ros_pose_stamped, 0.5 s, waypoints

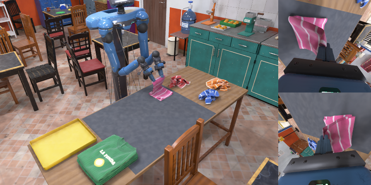R 523 -32 970, 58 17 -80, -81 -1 -59, 2. L 522 76 972, 58 -17 -80, 81 1 59, 6. Base. Camera 1770 -1191 1981, -65 51 -56, 64 77 -3
right_pose: {position: {x: 0.5232, y: -0.0321, z: 0.9705}, orientation: {x: -0.691, y: 0.648, z: -0.160, w: 0.277}}
right_gripper: {position: 0.0023}
left_pose: {position: {x: 0.5225, y: 0.0762, z: 0.9717}, orientation: {x: 0.687, y: 0.654, z: 0.160, w: 0.275}}
left_gripper: {position: 0.0059}
base: {forward: 0.0000, left: 0.0000, turn_left: 0.000}

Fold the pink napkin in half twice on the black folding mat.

right_pose: {position: {x: 0.5231, y: -0.0322, z: 0.9705}, orientation: {x: -0.691, y: 0.648, z: -0.160, w: 0.276}}
right_gripper: {position: 0.0000}
left_pose: {position: {x: 0.5224, y: 0.0762, z: 0.9718}, orientation: {x: 0.686, y: 0.654, z: 0.160, w: 0.275}}
left_gripper: {position: 0.0000}
base: {forward: -0.0001, left: 0.0000, turn_left: 0.000}
